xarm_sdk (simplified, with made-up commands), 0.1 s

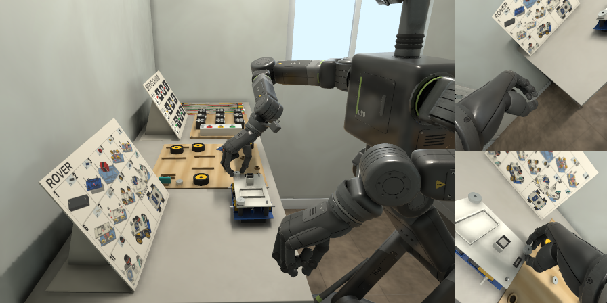R 415 -153 83, 0 0 -100, 100 7 0, 20, tips 11 30 123, 23 67 125, 6 62 124, -10 43 56, -22 41 51. L 428 382 152, 0 0 -100, -91 42 0, 5, tips 15 -37 124, 24 -56 125, 6 -57 125, -10 -40 66, -22 -39 60. Base. Camera 641 809 551, -18 -91 -38, -98 20 0
right.set_servo_cartesian([414.7, -152.9, 83.0, 179.8, 0.1, 94.2])
right.set_gripper_position(174)
right.move_thumb(11.4, 30.2, 122.9)
right.move_index(22.8, 67.5, 124.7)
right.move_middle(5.5, 62.1, 124.4)
right.move_ring(-10.3, 43.0, 56.3)
right.move_little(-22.0, 41.4, 51.2)
left.set_servo_cartesian([428.3, 381.7, 151.6, 179.9, -0.1, -115.0])
left.set_gripper_position(46)
left.move_thumb(15.2, -36.7, 123.9)
left.move_index(23.9, -56.5, 125.4)
left.move_middle(6.3, -57.2, 124.8)
left.move_ring(-10.0, -40.2, 65.8)
left.move_little(-21.6, -39.1, 60.0)
base.move(0.0, 0.0, 0.0)

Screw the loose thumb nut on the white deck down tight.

right.set_servo_cartesian([413.9, -150.8, 84.1, 179.8, 0.0, 94.5])
right.set_gripper_position(269)
right.move_thumb(13.1, 25.4, 123.8)
right.move_index(22.8, 71.6, 125.2)
right.move_middle(6.5, 70.9, 124.5)
right.move_ring(-9.8, 39.8, 60.9)
right.move_little(-21.0, 38.8, 55.3)
left.set_servo_cartesian([428.2, 382.2, 151.5, 179.9, -0.1, -115.0])
left.set_gripper_position(47)
left.move_thumb(15.2, -36.0, 124.2)
left.move_index(23.8, -56.0, 125.0)
left.move_middle(5.6, -56.6, 125.1)
left.move_ring(-10.1, -40.0, 66.2)
left.move_little(-21.4, -39.2, 60.0)
